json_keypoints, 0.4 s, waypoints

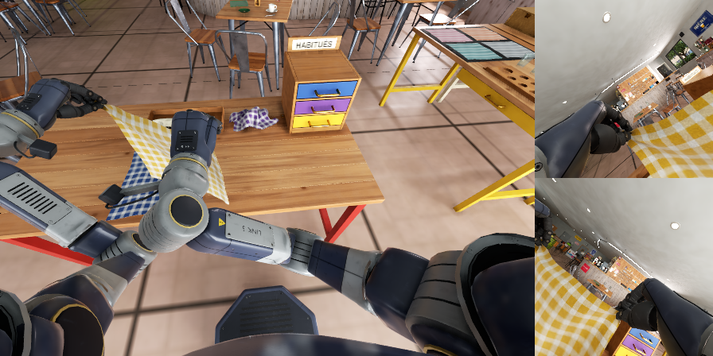R 452 111 363, 74 -3 -67, 67 -3 75, 0, tips 17 46 125, 23 53 126, 6 50 127, -13 47 122, -28 49 109. L 578 372 365, 71 -24 -67, -63 21 -75, 0, tips 17 -49 123, 25 -56 126, 4 -45 123, -12 -43 120, -28 -49 109. Base. Head -6 54. Camera 106 -5 661, 58 -6 -81, -10 -100 0
{"right": {"points": [362.8, 114.3, 443.4, 445.5, 110.9, 356.0, 458.8, 110.3, 370.9], "thumb": [16.9, 46.4, 124.6], "index": [23.1, 52.7, 126.4], "middle": [6.3, 50.0, 126.8], "ring": [-12.6, 47.2, 121.9], "little": [-27.7, 48.7, 108.7]}, "left": {"points": [493.5, 401.2, 444.6, 571.8, 374.2, 357.3, 584.4, 369.9, 372.2], "thumb": [17.0, -49.2, 123.0], "index": [24.6, -56.3, 126.3], "middle": [4.0, -44.9, 122.6], "ring": [-11.9, -43.2, 120.2], "little": [-27.6, -48.7, 109.1]}, "base": [0.0, 0.0, 0.000], "head": [-0.098, 0.949]}

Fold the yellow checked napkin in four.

{"right": {"points": [359.5, 129.3, 444.6, 442.0, 125.0, 357.0, 455.3, 124.3, 371.9], "thumb": [19.0, 75.1, 110.2], "index": [18.4, 31.4, 116.7], "middle": [5.1, 38.9, 120.4], "ring": [-12.6, 47.1, 121.9], "little": [-27.6, 48.6, 108.7]}, "left": {"points": [496.3, 412.5, 445.9, 574.6, 385.5, 358.5, 587.2, 381.2, 373.4], "thumb": [18.5, -71.6, 111.2], "index": [19.5, -39.7, 118.8], "middle": [4.8, -42.3, 120.9], "little": [-27.5, -48.7, 109.1]}, "base": [0.0, -0.1, 0.000]}
